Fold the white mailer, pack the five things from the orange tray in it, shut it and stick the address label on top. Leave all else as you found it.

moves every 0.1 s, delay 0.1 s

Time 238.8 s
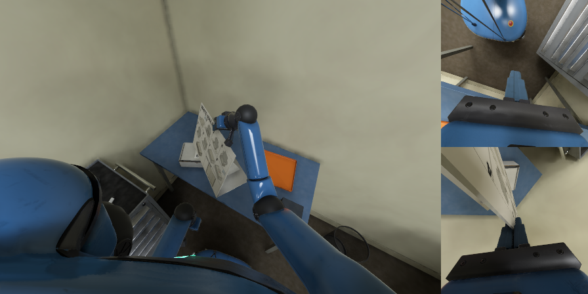C550 R501632382450571549413461469007e546632287 L471717293500600500405500531000e445650218

R525521488500483501500
R526516485499483500500
R528512482500483500500
R530511479500483500500
R530510477499485500500
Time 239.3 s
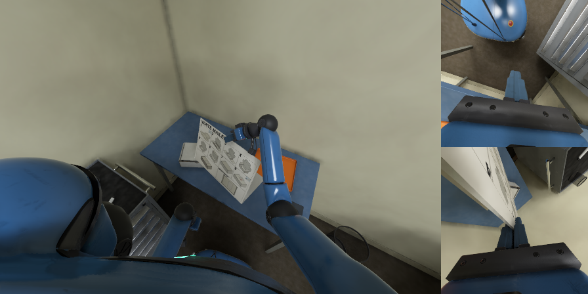C550 R515644374436571530429460442007e557636284 L471717293500600500405500531000e445650218

R529511476499487500500
R527512477500490500500
R525514479499492500500
R522516482499494501500
R520518484498496501500
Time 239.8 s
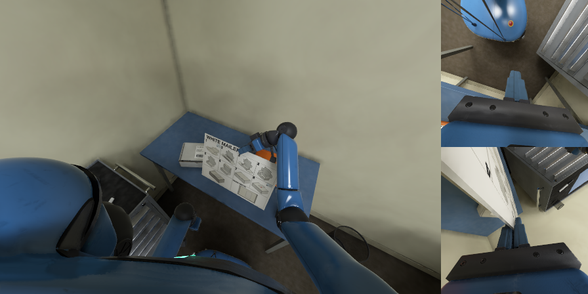C550 R531651362431571514444460428007e565639280 L471717293500600500405500531000e445650219

R516520489497497501500
R512521494497498502500
R509521497496499502500
R507520500496499502500
R505518503496499502500
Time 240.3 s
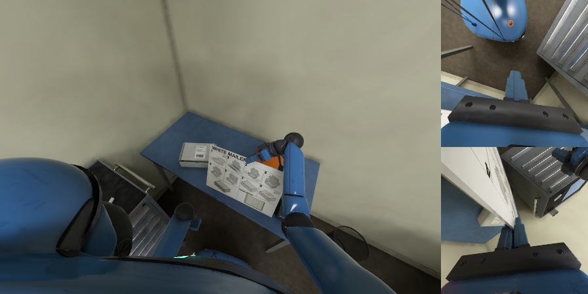C550 R539663357428569506450454427007e569642276 L471717293500600500405500531000e445650219

R505516505496500502500
R505516505496501502500
R505516505496500503500
R504514504496500502500
R503511504497500501500
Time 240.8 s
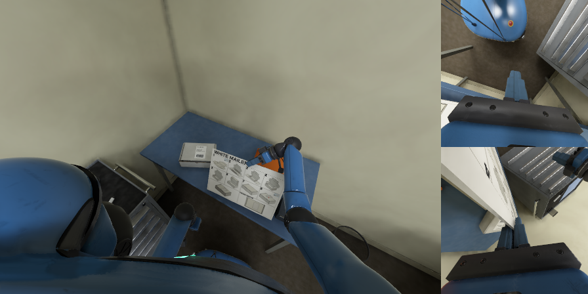C550 R542673359425566501453447430007e571638280 L471717293500600500405500531000e445650219

R502506502498500501500
hold
hold
hold
R496498501499501500500
